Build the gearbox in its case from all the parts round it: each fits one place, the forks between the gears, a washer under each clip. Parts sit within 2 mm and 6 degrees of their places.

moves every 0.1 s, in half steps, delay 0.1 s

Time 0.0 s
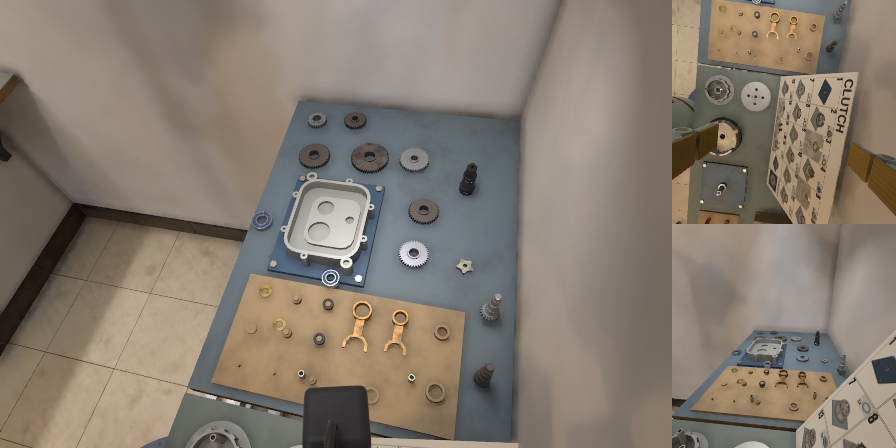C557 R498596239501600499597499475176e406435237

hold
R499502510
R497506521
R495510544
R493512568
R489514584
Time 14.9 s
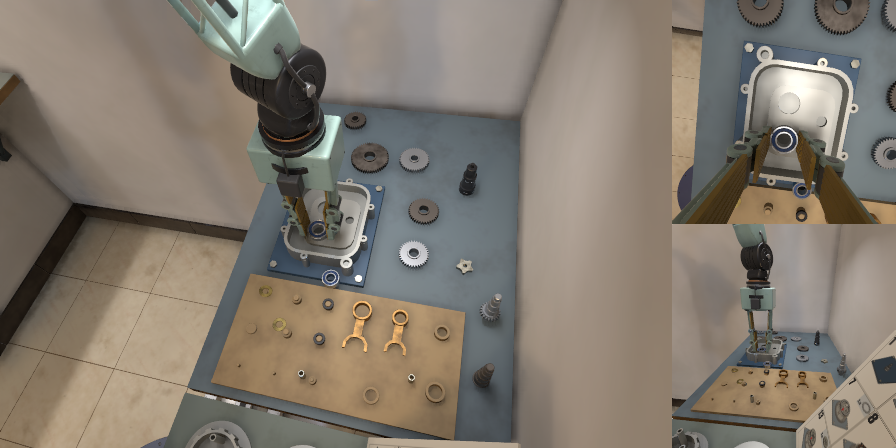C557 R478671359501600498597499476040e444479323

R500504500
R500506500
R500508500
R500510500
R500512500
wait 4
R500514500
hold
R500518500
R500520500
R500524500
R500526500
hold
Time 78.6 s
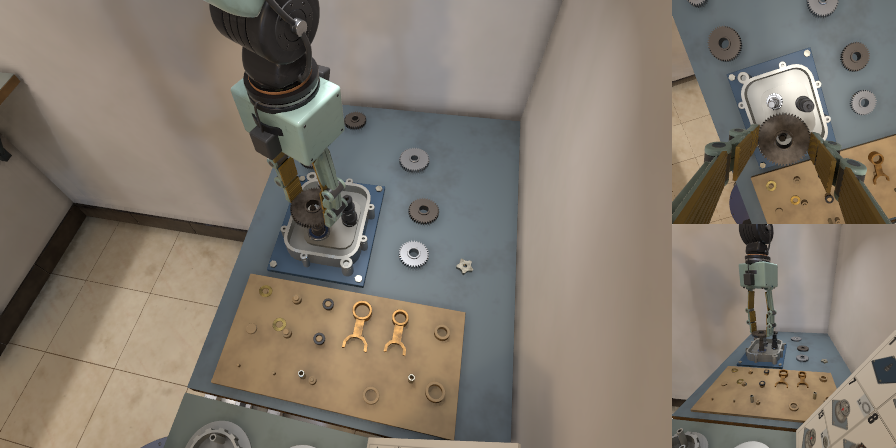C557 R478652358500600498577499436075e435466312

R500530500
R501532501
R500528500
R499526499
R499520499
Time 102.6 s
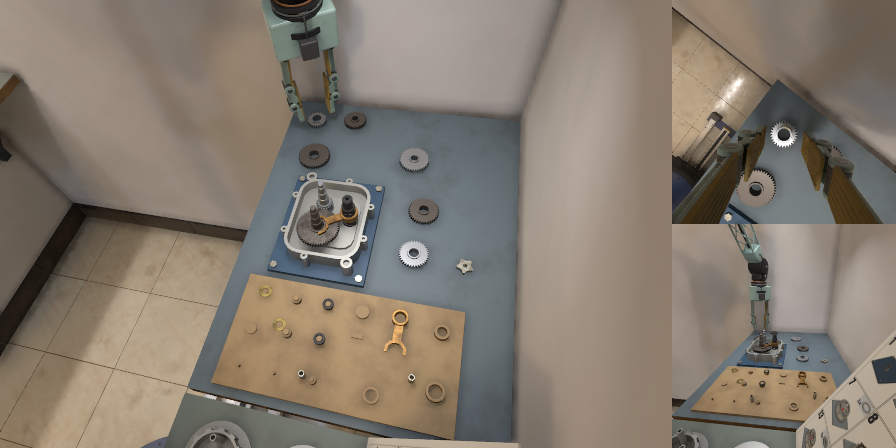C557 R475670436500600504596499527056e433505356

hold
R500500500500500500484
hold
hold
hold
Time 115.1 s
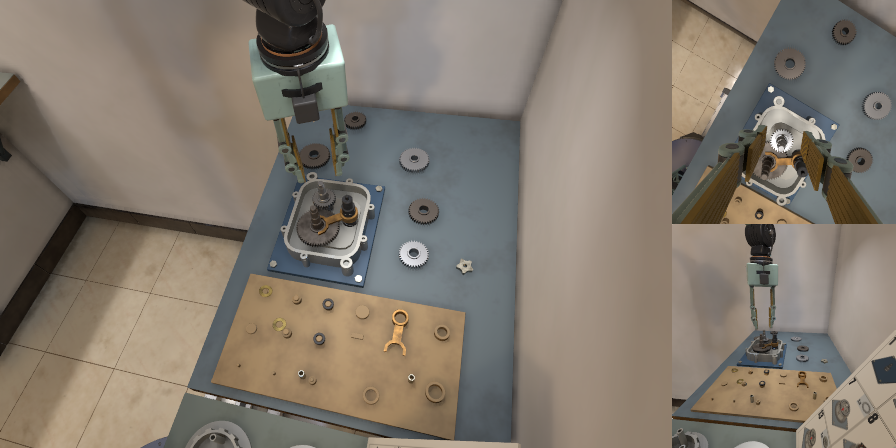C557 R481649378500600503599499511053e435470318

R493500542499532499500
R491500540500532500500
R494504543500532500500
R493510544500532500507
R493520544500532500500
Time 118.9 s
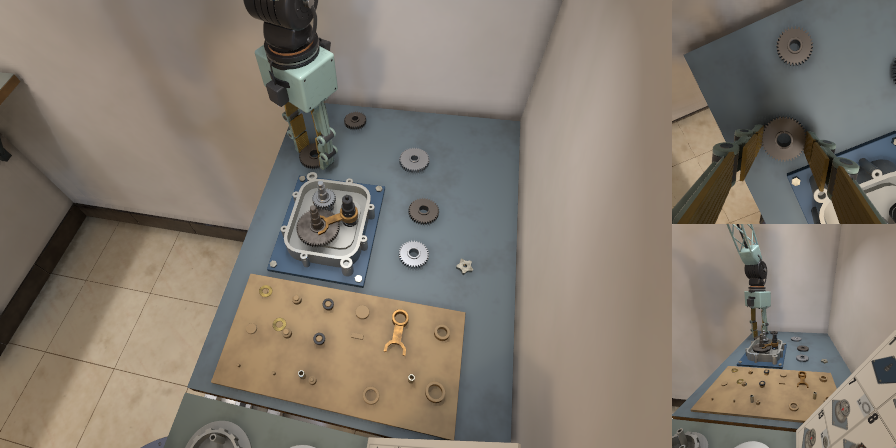C557 R474676409500600498570499429063e436498349

R501450490
R503434476
R506426463
R504426450
R504430442499498501500
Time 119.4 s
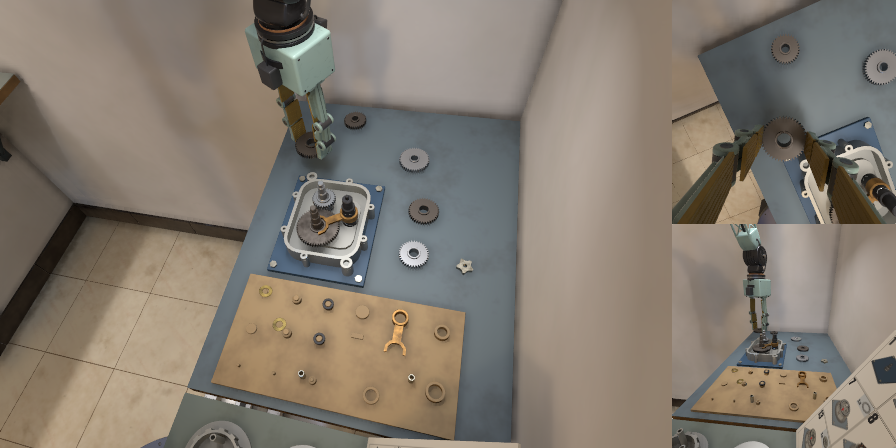C557 R474660403501600499571499429063e433487341

R506442430499494501500
R508454422496492502500
R509470417496494502500
R509480414496494502500
R509488414
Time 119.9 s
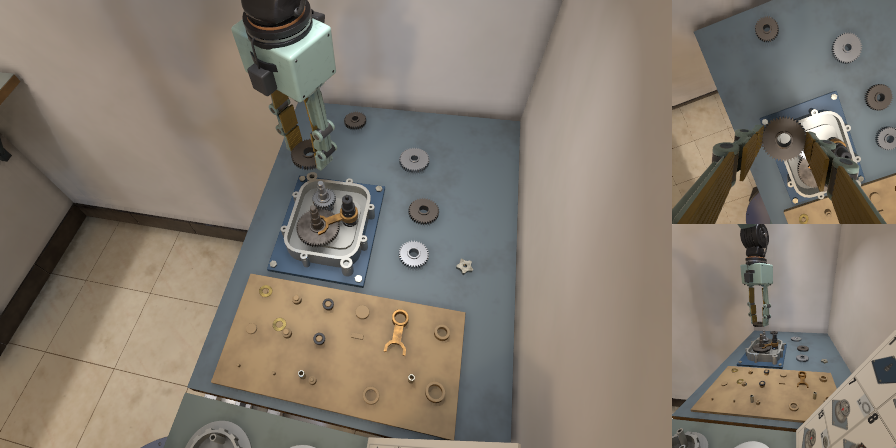C557 R476648383500600500574500433063e431472324

R508492419
R507498423
R504500426
R504504442
R502504459
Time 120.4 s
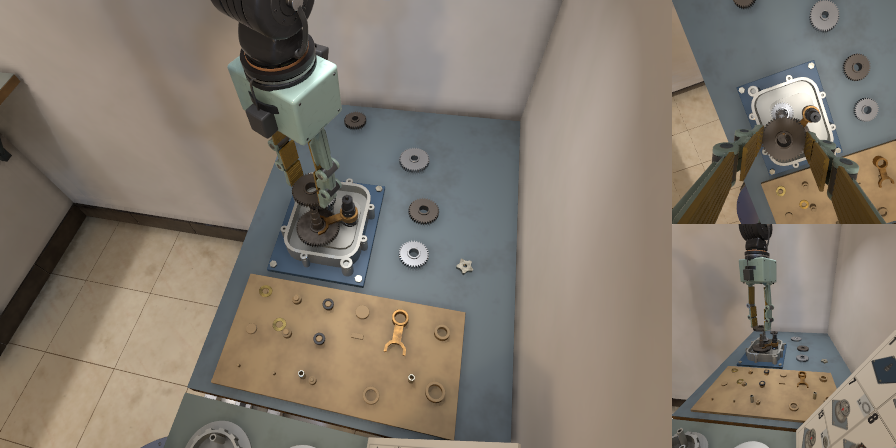C557 R478647362500600500575500434063e433465313

R502504477
R501500490
R500500497
hold
hold
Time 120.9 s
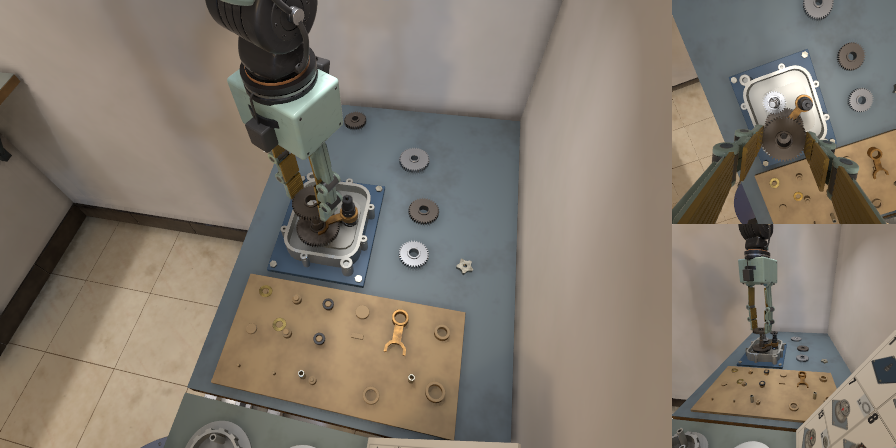C557 R478648358500600499575499434063e434464310

hold
R500500500
R500504500
R500510500
R500516500
R500520500
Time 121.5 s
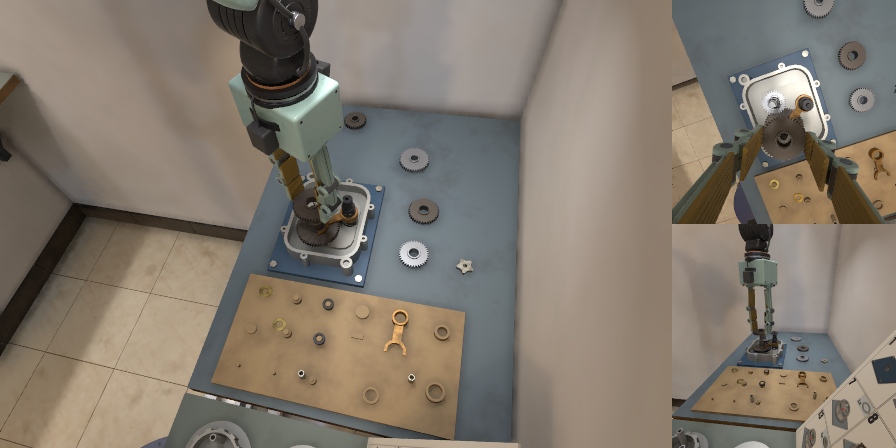C557 R478650358500600498575499434063e435465311

R500522500
R500522500
R500522500
R499522499
R499520499
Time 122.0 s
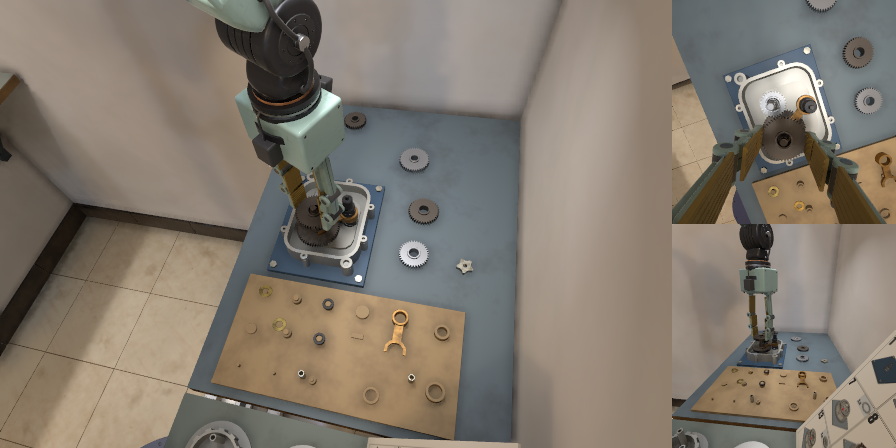C557 R478656358500600498575499434063e437469314

R499514499
R501508499
hold
R500500500
hold
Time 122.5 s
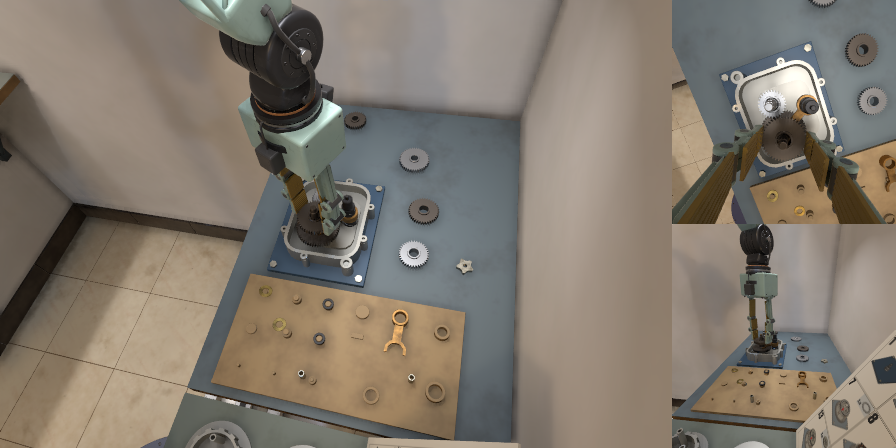C557 R478659358500600499575499434063e439471316

hold
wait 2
R500502500
R500504500
R501504501
R501504499
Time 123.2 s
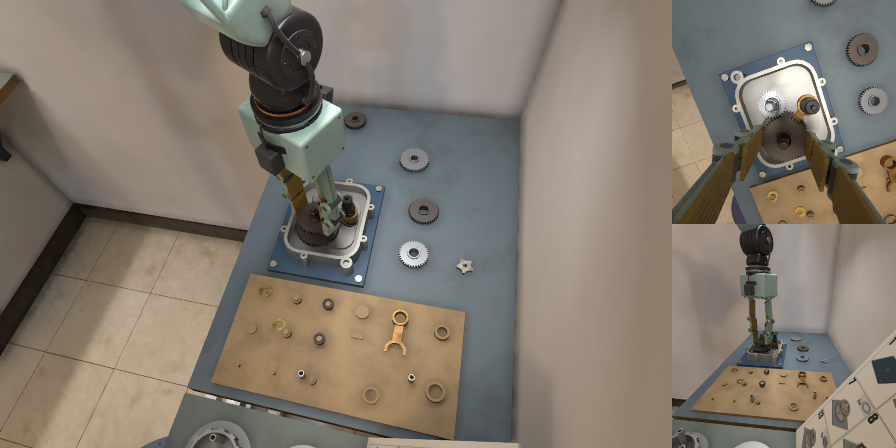C557 R478660358500600499575499434063e439471316

R500504500
R500504500
R500504500
R500504500
hold
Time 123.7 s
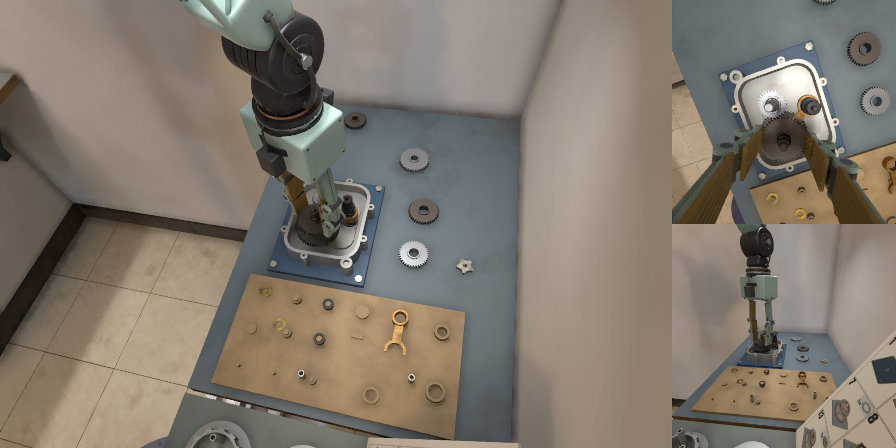C557 R478661358500600499575499434063e440472317

hold
hold
R500500500
R500502500
R500506500
R501508499
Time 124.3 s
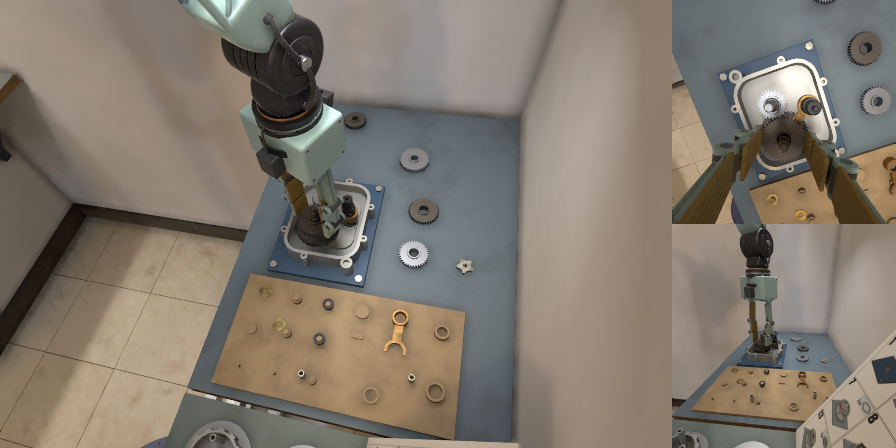C557 R478661358500600499575499434063e440472318

R500510500
R500512500
R500510500
R501506499
hold
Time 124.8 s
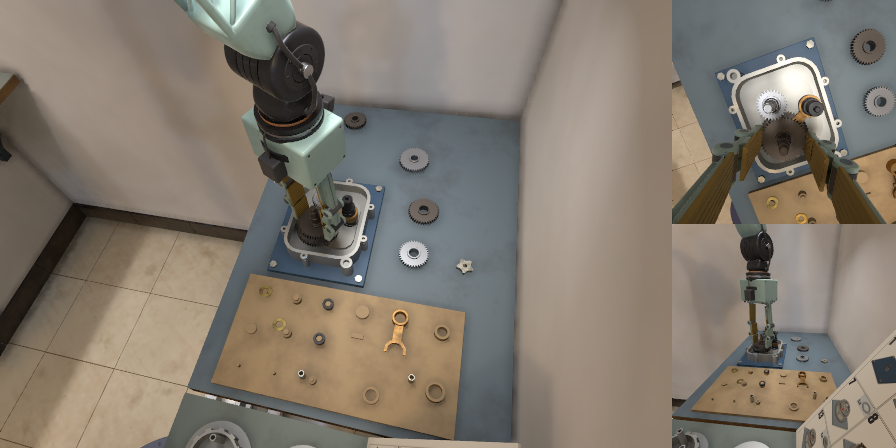C557 R478664358500600499575499434063e441474319

hold
hold
R500502500
R500500500500500500514
R500500500500500500503
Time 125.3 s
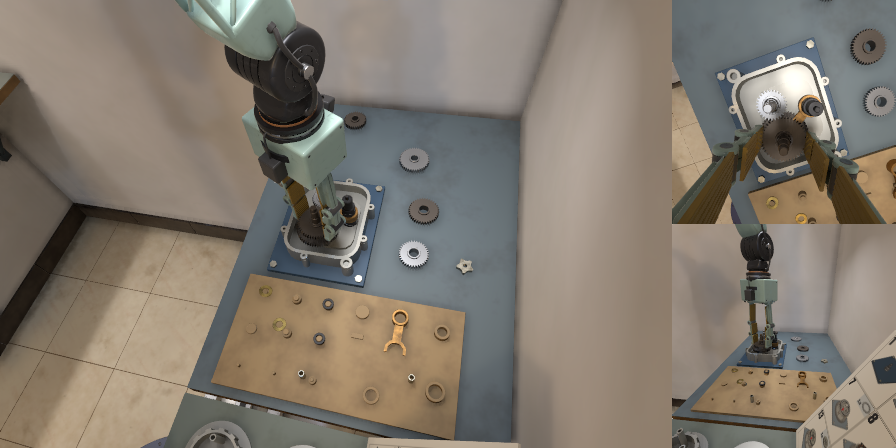C557 R478664358500600499575499434063e441474319

R500500500500500500511
R500498500
hold
R500492500
R500484500
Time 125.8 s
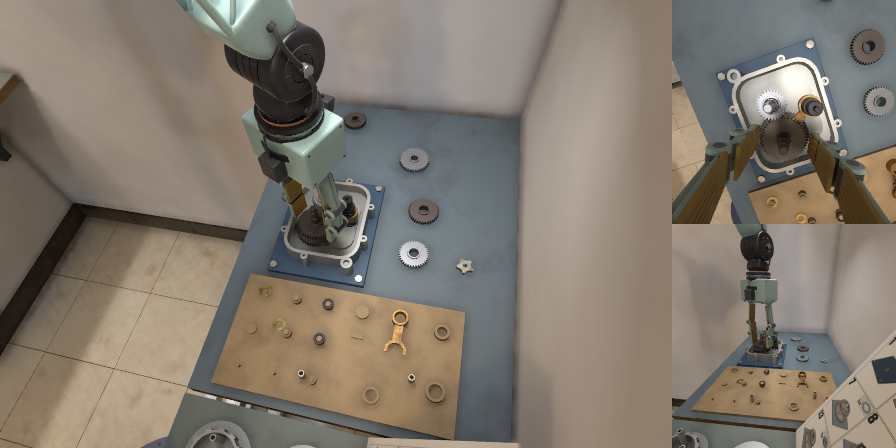C557 R478663358500600499575499434074e441474318

R499472499
R500464500
R500456500
R501454499
R501460499
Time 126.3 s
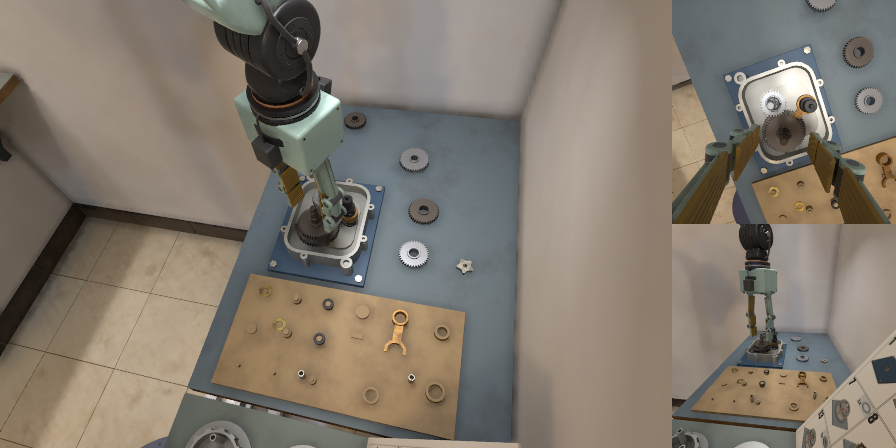C557 R478654358500600499575499434074e437469314

R500470500
R500486500
R500496500
hold
hold
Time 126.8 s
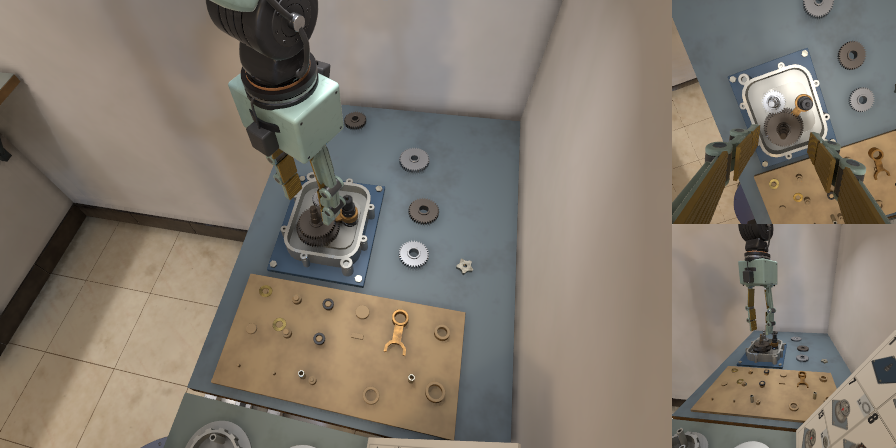C557 R478649358500600499575499434074e435465311

R507500498500496500500
R517500496500490500500
R531502493500480500500
R545502489500472500500
R553502486500468500500
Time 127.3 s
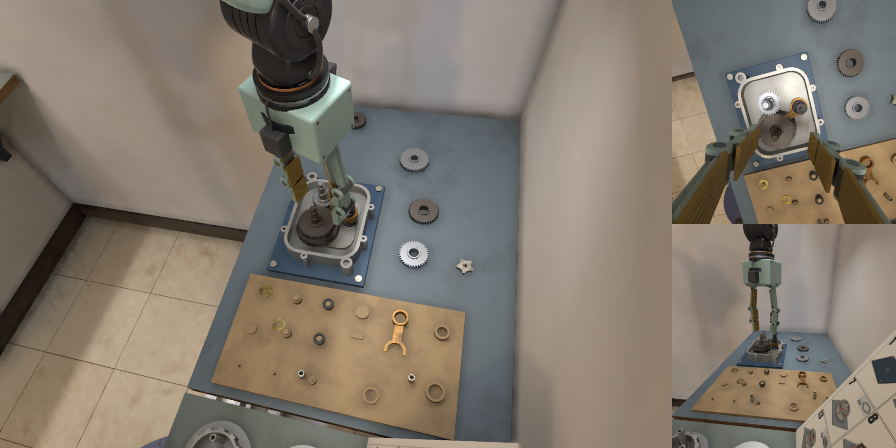C557 R483649357500600499582499442074e437466310

R553502486499468499495
R553504486500466497500
R556506483500466497500
R557508481501468499500
R553512483501468499500
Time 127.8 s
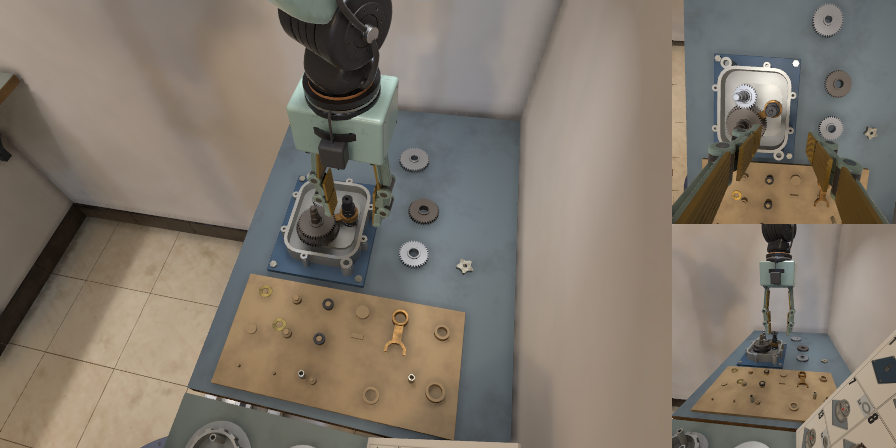C557 R496650353500600499595500468069e445469307

R553518486500466497500
R552522490500466497496
R553532491500468497500
R552544490500468497500
R546556490500466497500
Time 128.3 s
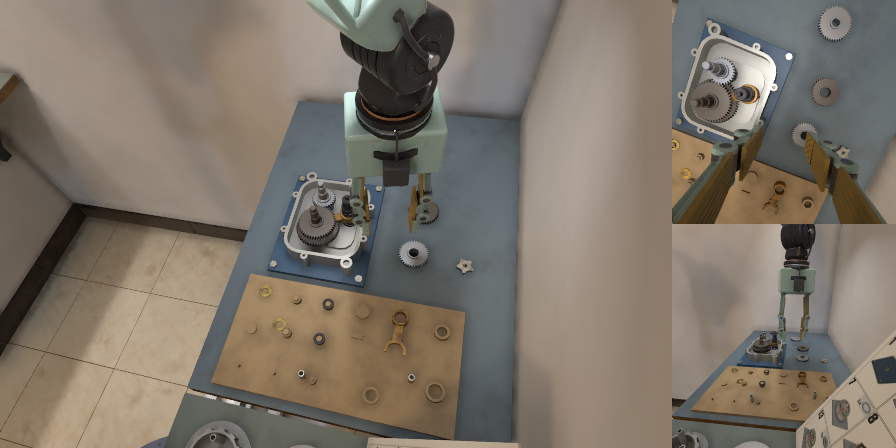C557 R512657350500600499600500502065e456476306

R542560489500468497500
R535558491500474497500
R525550493500482497500
R514538494501490496500
R505528497
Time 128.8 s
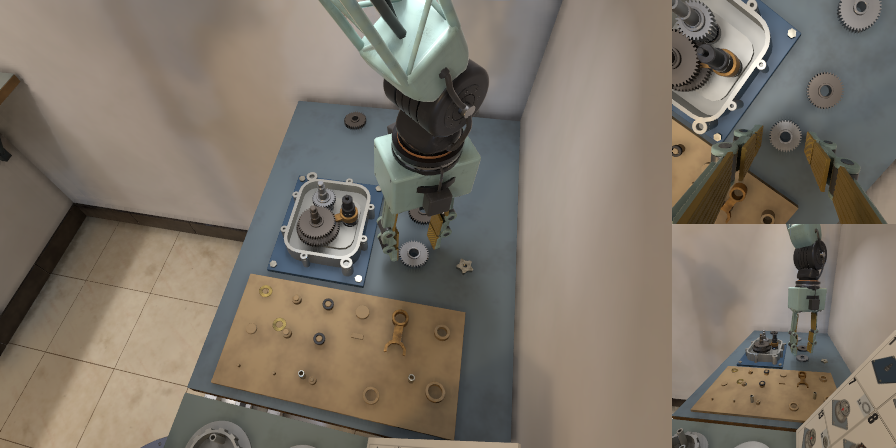C557 R521670348500600499597501525065e468488309

R501522499
R500518500
R500512500
R499508501500500500500
hold
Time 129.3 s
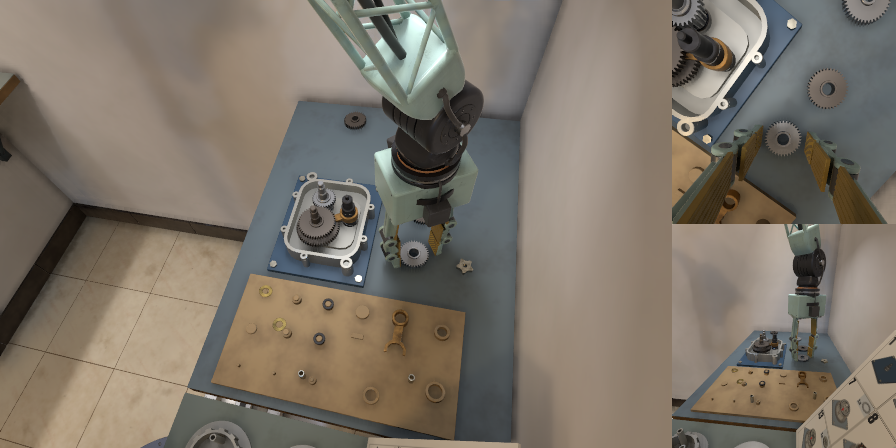C557 R522676348501600499596499527065e470491311

hold
hold
R499500499500500500491
hold
R500500500
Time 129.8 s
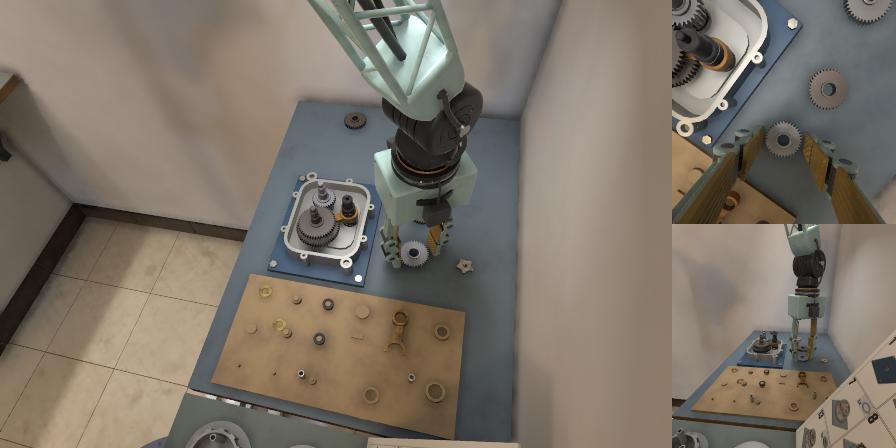C557 R522677348501600499596499527056e470491311

hold
R500500500500500500484
hold
hold
hold
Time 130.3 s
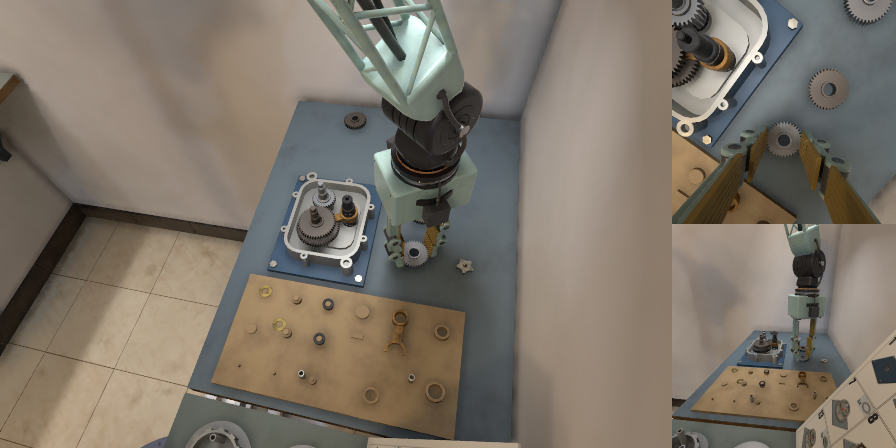C557 R522677348501600499596499527049e470491311

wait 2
R500494500
R500486500
R499468501
R495454503
R484436509
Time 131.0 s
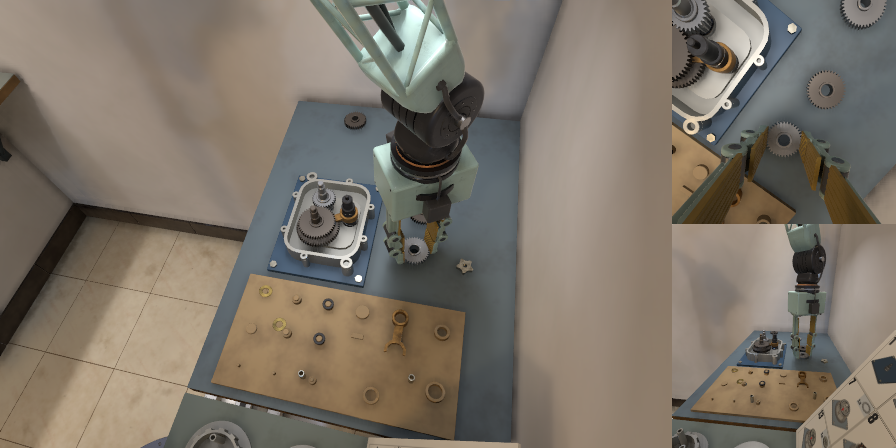C557 R522672348501600500596499527049e469489310

R474428517
R463424523
R458430529
R449438533
R441448536
